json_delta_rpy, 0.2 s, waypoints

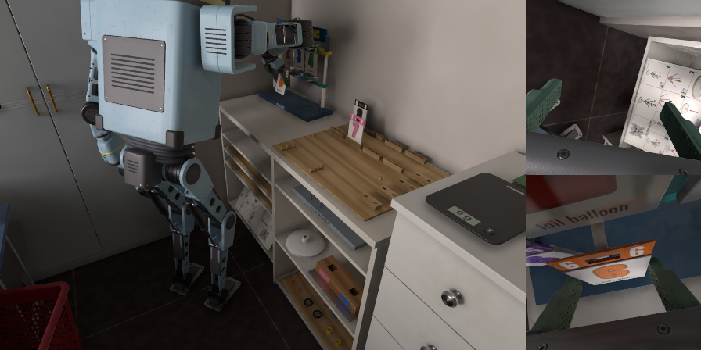R 620 -133 902, 37 -21 -90, -49 -87 0, 74. L 132 298 441, 55 -22 -80, 66 -48 58, 110. Base. Camera -882 -819 1435, 74 39 -55, 45 -89 -3

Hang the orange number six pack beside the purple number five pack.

{"right": {"position": {"x": 7.2, "y": -4.3, "z": -0.5}, "grip": 0.58}, "left": {"position": {"x": -0.1, "y": 0.2, "z": -0.2}}, "base": {"forward": 0.0, "left": -0.1, "turn_left": 0.0}}
